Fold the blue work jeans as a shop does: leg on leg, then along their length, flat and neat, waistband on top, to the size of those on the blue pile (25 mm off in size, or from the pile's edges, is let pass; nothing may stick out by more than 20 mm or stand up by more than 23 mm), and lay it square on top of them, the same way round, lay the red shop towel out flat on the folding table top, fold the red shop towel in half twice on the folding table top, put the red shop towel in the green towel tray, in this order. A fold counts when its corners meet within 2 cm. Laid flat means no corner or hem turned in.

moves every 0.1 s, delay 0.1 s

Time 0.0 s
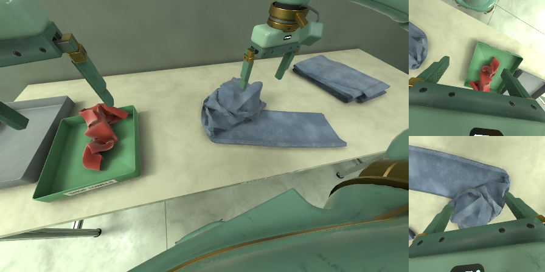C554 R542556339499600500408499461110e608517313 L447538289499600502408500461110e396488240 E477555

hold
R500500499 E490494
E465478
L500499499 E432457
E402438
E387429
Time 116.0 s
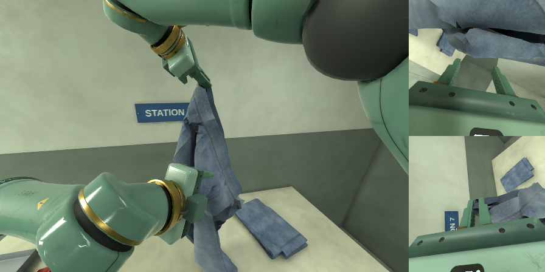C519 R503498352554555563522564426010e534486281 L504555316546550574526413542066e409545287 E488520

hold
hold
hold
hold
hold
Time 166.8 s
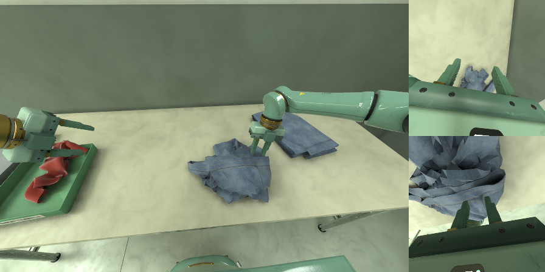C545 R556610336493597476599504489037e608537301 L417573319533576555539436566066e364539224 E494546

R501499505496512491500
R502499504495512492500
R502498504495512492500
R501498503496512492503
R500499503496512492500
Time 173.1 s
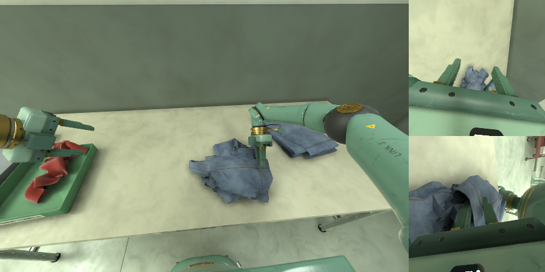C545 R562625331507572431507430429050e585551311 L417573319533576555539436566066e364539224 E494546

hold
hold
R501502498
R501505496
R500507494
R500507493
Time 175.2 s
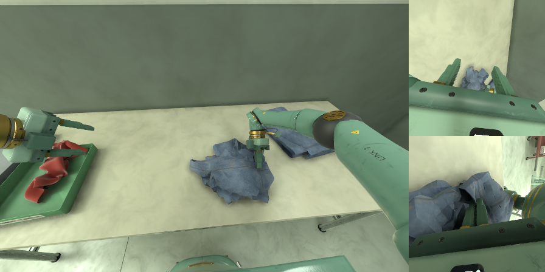C545 R561631332506571430507430429003e581556311 L417573319533576555539436566066e365539224 E494546

hold
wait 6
R499487502504497502500 L502502501503505502500
R498474504507495504500 L503505503506509503500
R498468505509495505500 L504507503508511504500
R497469504509495505500 L504507502508512504500
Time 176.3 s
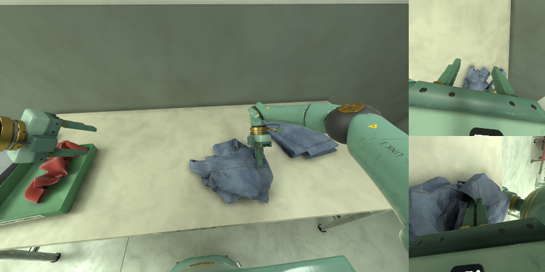C545 R561623333507578437514437424003e589548310 L418575320536574557548433556066e364539223 E494546

R496471504509495505500 L504506502508512504500
R495473503509495505500 L504505502508511504500
R494472502508493505500 L504506501508511505500
R494471502508491505500 L505506501508511505500
R492471502508489505500 L505506501507511504500
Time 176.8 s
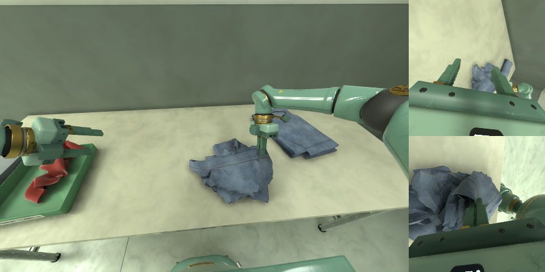C545 R558608335506587452529452417003e598537307 L420578321542569559564431534066e364539222 E494546

R490473501507488505500 L505506501507512504500
R489474501507488505500 L505506502508512504500
R489475501507488504500 L505506502508511504500
R490475500507487504500 L506505502508510504500
R490475500507487505500 L506505502510509504500
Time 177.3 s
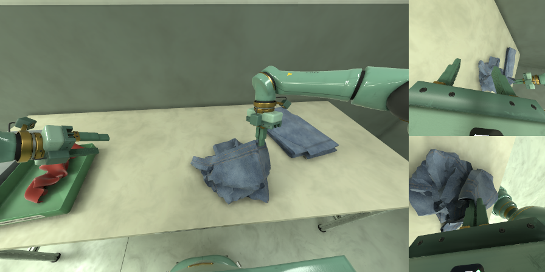C545 R552594335508594466551467421003e600528305 L423582321550564558574434510066e365541223 E494546

R489474500507488505500 L506505501511509504500
R489473500507488504500 L506505501511508504500
R487472500507488505500 L506505501511508504500
R486472501507488505500 L506505502511508504500
R487474501507487505500 L505505502511508504500
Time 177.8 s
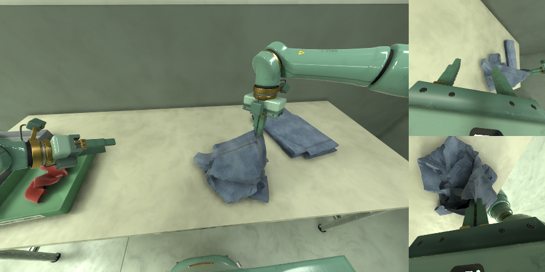C545 R546580335505598480570482431003e602521303 L426585322554556562579440485066e365542224 E494546

R488475500507487504500 L505504502511508504500
R491481500506490503500 L504503501509506503500
R492486501505493502500 L504502500507505502500
R494488501504494502500e498491498 L505502500505505502500e501508501
R494488500503494502500 L505503500505504502500e502516499
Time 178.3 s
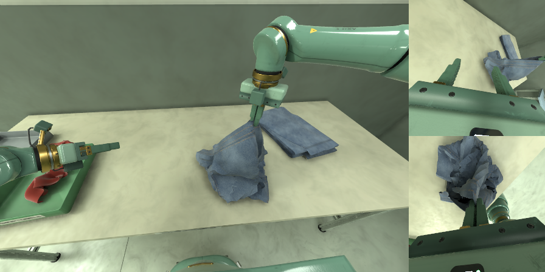C545 R541570335503600491582493444003e601515301 L429587323559550564579448467066e365545224 E494546

R493487500504493501500 L507503500506505502500e504534495
R491484501505492500500 L505502500508506502500e511555490
R490482501506491499500 L502502501508506502500e521572487
R490480500507490499500 L502501501509505503500e536586491
R492481498507489499500 L505502500510506504500e557596500
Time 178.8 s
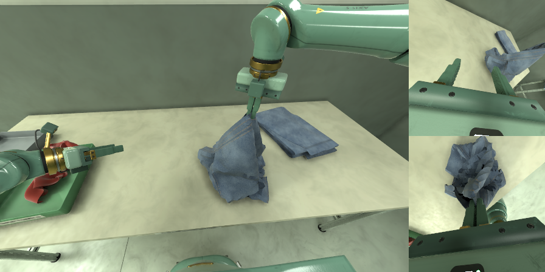C545 R537562336503600501590498457003e599510300 L431589323564543564577457453066e374576220 E494546

R492481499507490499500 L506502501509506504500e577594514
R491480501507490499500 L506502502509506503500e592581530
R491481501507490499500 L507503503509506503500e599561543
R489479501507489499500 L508503503509507504500e601537554
R487477501508488499500 L510503502510508504500e592515557
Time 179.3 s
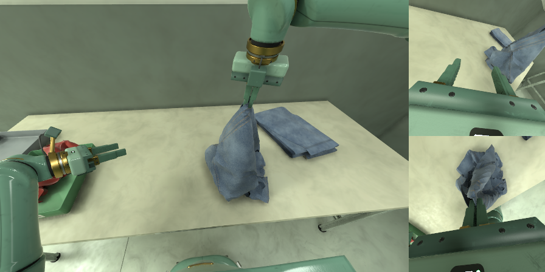C545 R532552336504599515597500475003e596504299 L433591323568537563573471438066e421613235 E494546

R486476501509487499500 L511503502511509504500e573500550
R486477501508487499500 L510503502511509505500e552492540
R486478501508487499500 L509502503511509505500e536489532
R486478500509487499500 L509501503511509505500
R485477499509487499500 L510501502511509505500
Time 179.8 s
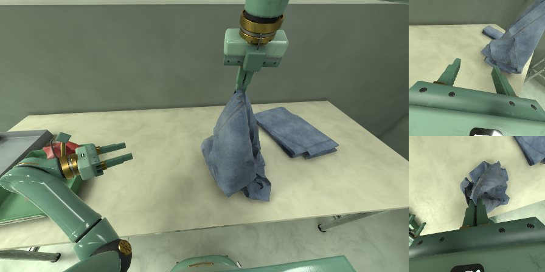C545 R525541336500595530600500499003e593497296 L437595323575530559564490423066e448610254 E494546

R486478499508489499500 L508501500511508504500
R492486499505494500500 L504500499
L502499500502501501500
R500498500 L501499500
hold
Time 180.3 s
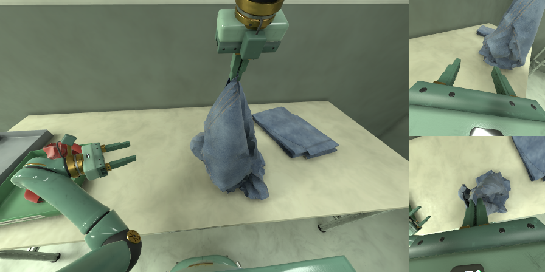C545 R521535336497593537600499509003e591495295 L439595324578527556558501419066e452609258 E494546

R500499499500499500500
hold
hold
R501496499 L500497499e499497501
R501492500e500493498 L499494499500501500500e499493501
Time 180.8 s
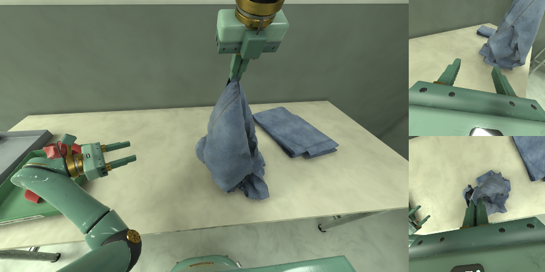C545 R521535336497593537600499510003e591495295 L439595324578527556558501419066e451609258 E494546

R501488499e500490497 L499490499e500488501
R501485498e500487497 L500486499e501484500
R500481498e499484497 L500482499e501480499
R500478499501500500500e498480497 L500478499e500477499
R500475499e498478496 L500472498e499476499
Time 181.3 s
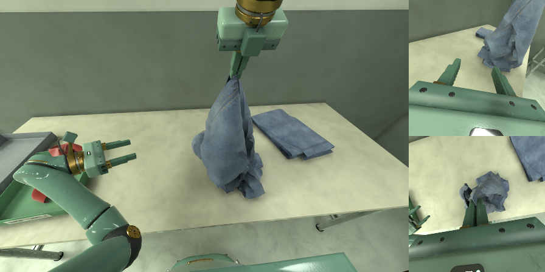C545 R521535339497593538600499510003e591495296 L439595326579527556558501418066e451608260 E494546

R500472499e498477495 L500467497501500500500e498477499
R500473499e498477495 L500468497502500501500e498478499
R500477499e498479496 L500472498502500501500e500478499
R500479499e498480497 L500475498502500500500e501478498
R500478499e498480497 L500474498e501477498
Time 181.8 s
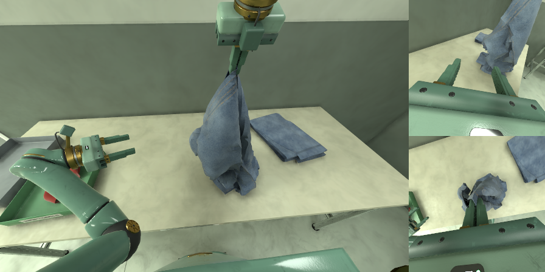C545 R521533342497593538600499510003e589495297 L438591328578526557558503418066e450607263 E494546

R500477499e499479497 L500473497501500500500e501477499
R500477499e498479497 L500473497e500478499
R500478500e498479497 L500475498501500500500e500478499
R500479500e499480498 L500477499501500500500e501478499
R500478499e499480498 L500475498502500500500e501478499
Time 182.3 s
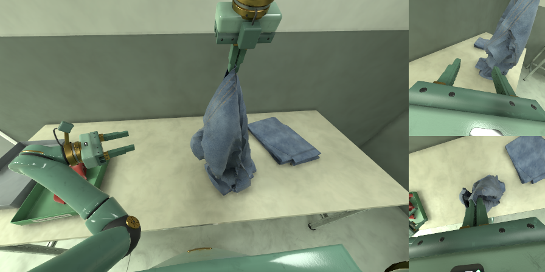C545 R521533345497593538600499510003e589495299 L438588330578525557558505419066e449606265 E494546

R500477499e499479498 L501474498e500478499
R500478499e499479498 L500476498e501478499
R500477499e499478498 L500475498e500477499
R500478499e499478498 L500475498501500500500e501477499
R500478499e499479498 L500477498e501478499
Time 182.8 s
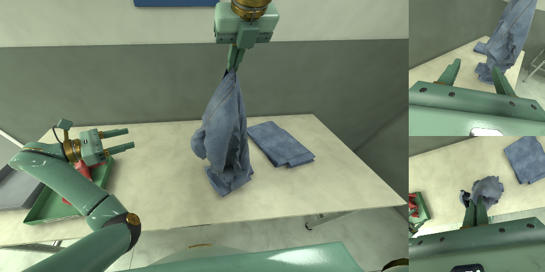C545 R520533347497593538600499510003e588495299 L438587331578524557558506419066e449605267 E494546

R500477499e498479498 L500476498501500500500e500478500
R500477499e499479499 L500476499e500479500
R500478499e499479499 L500476499e500478499
R500478499e499479499 L500477498e500478499
R500478499e499479499 L500478498501500500500e501478499
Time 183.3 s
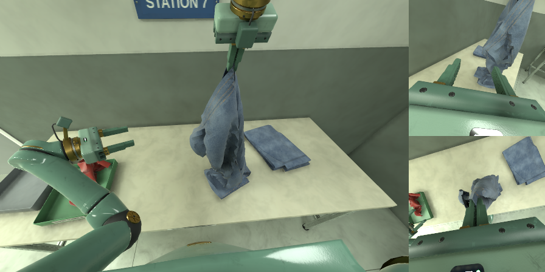C545 R520534348497593538600499510003e587496300 L438585332578524558558507419066e449605268 E494546

R500478499500500500500e499479499 L500477499e501478500
R500477499e499478499 L500476499e500478500
R500477499e499478499 L500477499e500478500
R500478499e499479499 L500478498e501479499
R500477499e499479499 L500477498e500479500
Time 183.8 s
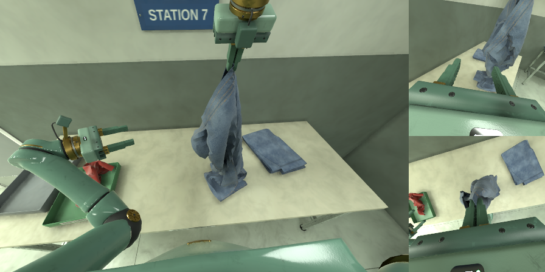C545 R520534349497593537600499509003e587496301 L438585333578523558558508419066e449604269 E494546

R500478499e499480500 L500478499e500479500
R499478499e499480500 L500479499501500500500e500479500
R500478499e499479500 L500479499e500479499
R500477499e500478499 L500477499e500478500
R500477499e500478499 L500477499e500478500
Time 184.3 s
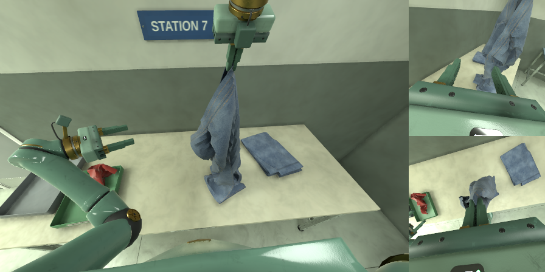C545 R520534350497593537600499509003e587496301 L438584333578523558558508419066e449604269 E494546

R500479499e500480500 L500480499e501479500
R500481499e501481501 L500483499e502479499
R500485499e501484501 L500487499e503482499
R500490498 L500491499
R500494498e500495500 L501495499e500495500
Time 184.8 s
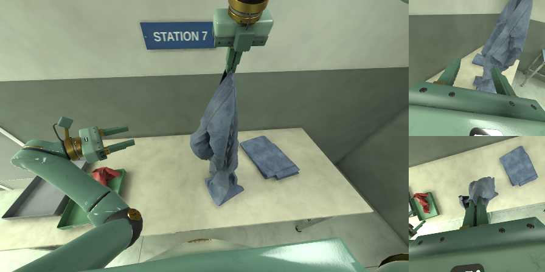C545 R520536350497593537600499510003e587497302 L438586333578523558558508419066e450604269 E494546

hold
hold
hold
hold
hold
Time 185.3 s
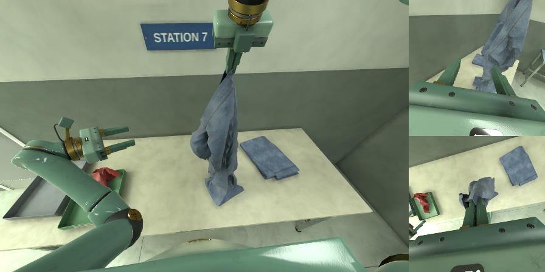C545 R520536350497593537600499510003e587497302 L438586333578523558558508419066e450604269 E494546

hold
E500497
E500482
E500463
E500452
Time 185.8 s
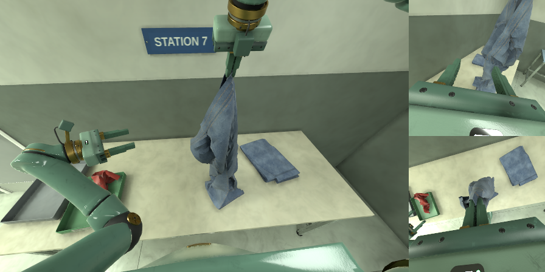C542 R520537349497593537600499510003e587498301 L438587333578523558558508419066e450605268 E494542

E500460
hold
hold
hold
hold
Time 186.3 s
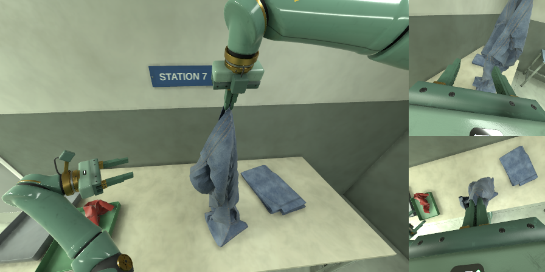C534 R520540348497593537600499510003e587501300 L438590331578523558558508419066e450608267 E494534

hold
hold
hold
hold
hold
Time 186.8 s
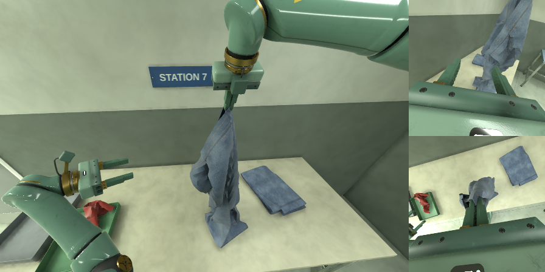C534 R520540348497593537600499510003e587501300 L438590331578523558558508419066e450608267 E494534

hold
hold
hold
hold
hold
hold
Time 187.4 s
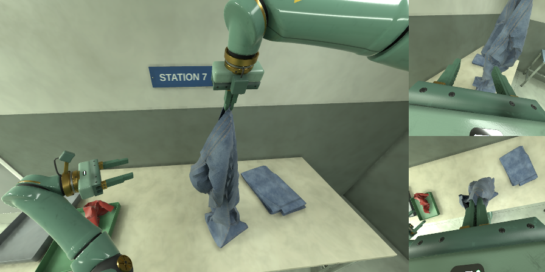C534 R520540348497593537600499510003e587501300 L438590331578523558558508419066e450608267 E494534

hold
hold
hold
hold
hold
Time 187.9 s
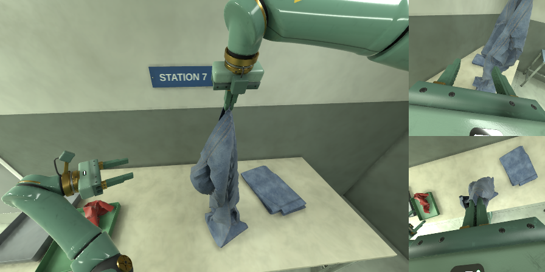C534 R520540348497593537600499510003e587501300 L438590331578523558558508419066e450608267 E494534

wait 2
L500499499
L501498500498500499500
L502496502496500498500
L503494504494499496500
L505493506491499494500e496499502
L507491508488499492500
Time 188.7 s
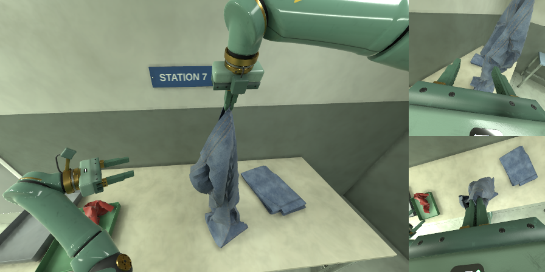C534 R520540348497593537600499510003e587501300 L439588333579523557559500419066e449608268 E494534

L508489510486497491500e492500502
R500498499 L509488512484496490500
L510488515482494489500e491498503
L510487518480493488500e489498503
L510487522479491487500e488498504
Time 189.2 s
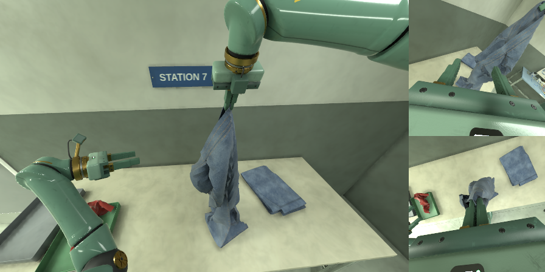C534 R520540348497593537600499510003e587501300 L444582340579525555561466428066e444607269 E494534

L510487525478488486500e488497505
L510488528478485486500e488497504
L510490531479483486500e488496504
L509491534480480486500e487496504
L507492536483478486500e486496503
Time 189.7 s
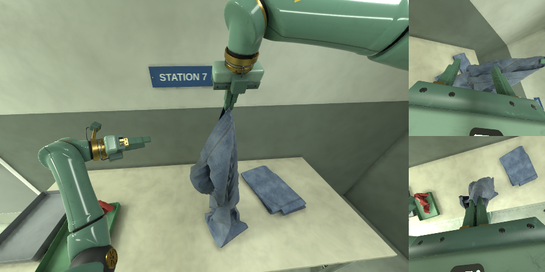C534 R520540348497593537600499510003e587501300 L450575356572529563560427466066e437604272 E494534

L505493538486476485500e485496503
L503493538490475485500e484496503
L501492536495475486500e484495502
L501491534500476486500e484495501
L502488530505478486500e483495501
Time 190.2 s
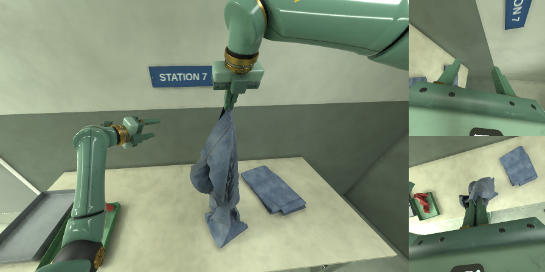C534 R520540348497593537600499510003e587501300 L452571377548528583543410505066e428601274 E494534

L504486525509482487500e483495501
L509485519513487487500e483494500
L515485512516493488500e482494499
L522487504518499490500e482494499
L530491495518506491500e482494499
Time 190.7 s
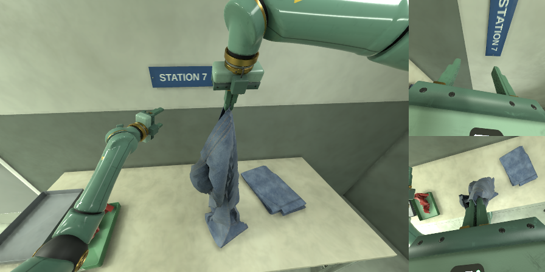C534 R520540348497593537600499510003e587501300 L456564388530500595521402494066e419598274 E494534

L536495487517514493500e482493499
L538499481516519496500
L534499479515522499500
L526499479513523503500e479481506
L518503478510524507500e480479507
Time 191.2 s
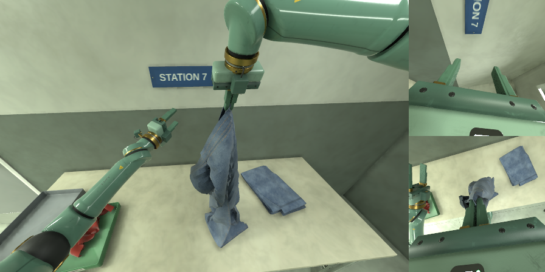C534 R520540348497593537600499510003e587501300 L473562381554471579506408462066e410592275 E494534

L517513475505527510500e481479506
L512521473500526512500e482479505
L506528473496525514500e483480504
L499534474492523516500e484481504
L492538475488521517500e486482503
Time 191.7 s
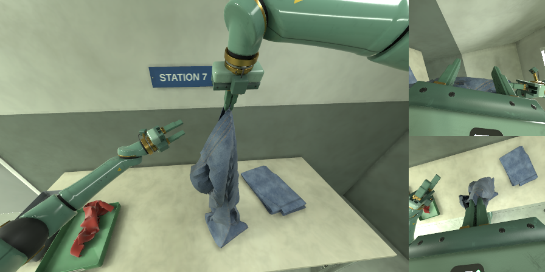C534 R520540348497593537600499510003e587501300 L480573367588484546505409458066e401583277 E494534

L486539476486518517500
L481538477485515516500e489484501
L478535478484512516500
L477531481484509515500e491488500
L476527483486507514500
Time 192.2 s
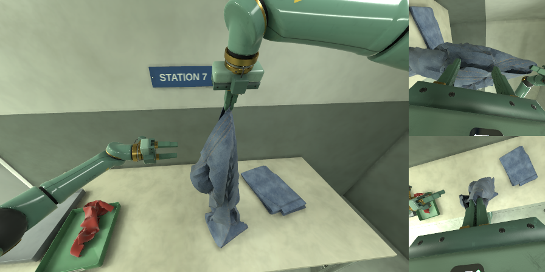C534 R520540348497593537600499510003e587501300 L471593356596519519523405481066e395575277 E494534

L477523485487506512500e495492500
L479517487488504510500
L483513490491502508500
L487509492493502506500
L492505495496501504500
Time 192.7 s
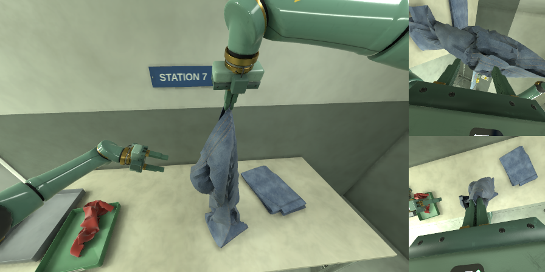C534 R520540348497593537600499510003e587501300 L460603349592539506539408499066e392571277 E494534

L497502498498501502500
L500500499
hold
hold
L500499499
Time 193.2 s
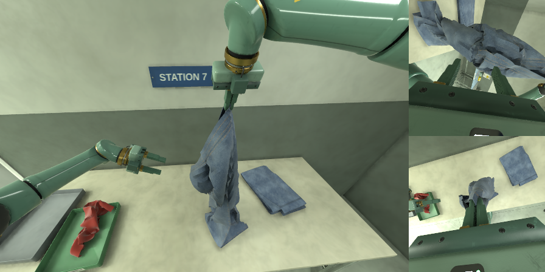C534 R520540348497593537600499510003e587501300 L459604349591542503542409502066e392570277 E494534

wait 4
R500498499500496499500 L501499497500499500505
R500498499500491497500 L502498495500498500500
R500497499501489496500 L502497494500498499500
R500497499501489496500 L502497495500499499503
R500497500500489497500 L503497495500499499500
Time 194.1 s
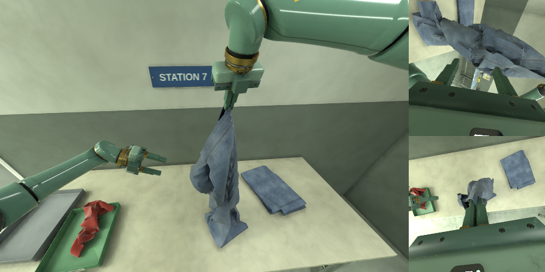C534 R520539348497593537597495522003e587501299 L460603347591541506541409503074e390571275 E494534

R500497500500489497500 L503497495500499499503
R500498500501489497500 L503497495501499499500
R500498499501489496500 L502497495501498499500
R499498499500489496500 L503497494500498499500
R499498499500489497500 L503497494500499499505
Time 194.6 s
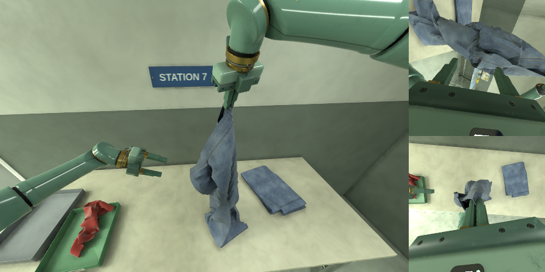C534 R520539349495593537590489541003e587501299 L461602345591540508539408503077e388571272 E494534

R500498500501489497500 L502497495500499499500
R500498500501489497500 L502497496500499499503e498505494
R500497500501489497500 L503498496500498499500
R500497499500489496500 L503498494500498499503
R499498499500489496500 L502497494
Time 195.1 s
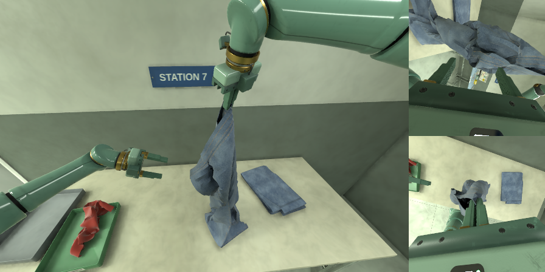C534 R520539349493593536579483559003e587500299 L463601343592538511538408504088e386573269 E494534

R498499499501489497500 L502497494500499499500
R499499499501489497500 L503497495
R501498499500489496500 L503497495500499499505
R501497500500489496500 L503497495501498499500
R500497499501489497500 L503497495501498499503
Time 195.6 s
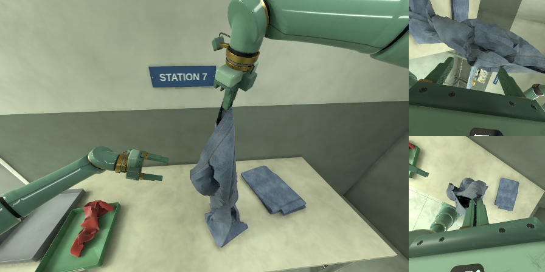C534 R519539350493593535564478573003e587500299 L464600341592537513536407505093e384573267 E494534

R499498499501489497500 L502497494500499499500
R500498499500489496500 L502498493500499499503
R500498499500489496500 L502497494500499499500
R500498499501490497500 L502497494500499499500
R500498499501493498500 L502498496500499499500
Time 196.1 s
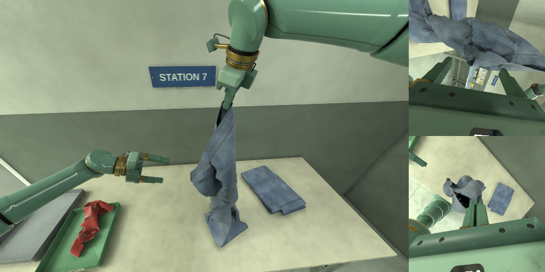C534 R519539350492594534546474585003e587500299 L465598338592535515535406505099e383574264 E494534

L501499498
R500498499500500500500
hold
hold
hold
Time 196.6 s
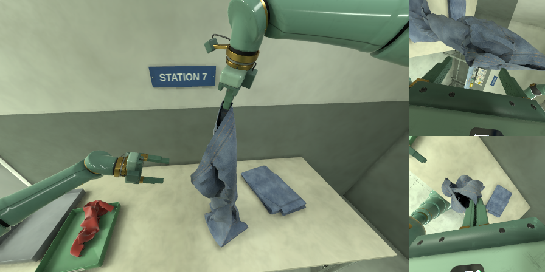C534 R519539350492594534543473586003e587500299 L466598338593534516534406506099e383574264 E494534

L502500499506503500503
L505501500512505500497
L505502501514506499500
L505503501514507499494
L504503501513507500500
